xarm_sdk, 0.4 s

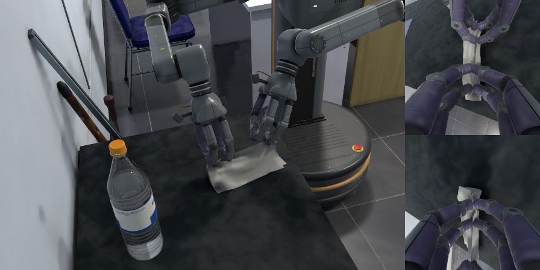R 631 -538 58, 45 9 -89, -87 -18 -46, 0, tips 22 -7 176, 22 11 176, -22 9 176, -22 -7 176. L 606 -411 80, 44 -51 -74, -90 -18 -41, 0, tips 22 4 177, 22 -8 178, -22 -8 177, -22 11 176. Camera 1479 -692 817, -78 11 -62, 21 97 -10
right.set_servo_cartesian([631.2, -538.0, 58.5, -152.8, 0.1, -78.4])
right.set_gripper_position(0)
right.move_thumb(22.0, -6.6, 176.1)
right.move_index(22.1, 10.8, 175.7)
right.move_middle(-22.1, 9.2, 175.9)
right.move_ring(-22.1, -7.4, 176.0)
left.set_servo_cartesian([606.4, -410.6, 80.1, -151.3, -32.3, -94.9])
left.set_gripper_position(0)
left.move_thumb(22.1, 4.2, 176.5)
left.move_index(22.1, -7.6, 177.6)
left.move_middle(-22.1, -7.7, 176.5)
left.move_ring(-22.1, 10.6, 176.1)

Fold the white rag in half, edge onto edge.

right.set_servo_cartesian([594.1, -545.8, 39.1, -143.4, 0.1, -78.4])
right.move_thumb(22.1, 27.1, 154.2)
right.move_index(22.1, -35.8, 144.0)
right.move_middle(-22.1, -36.4, 143.1)
right.move_ring(-22.1, 38.1, 142.5)
left.set_servo_cartesian([570.0, -418.1, 59.2, -142.4, -29.4, -99.6])
left.move_thumb(22.1, -30.7, 153.2)
left.move_index(22.1, 43.2, 139.9)
left.move_middle(-22.1, 39.4, 142.4)
left.move_ring(-22.1, -36.8, 143.6)
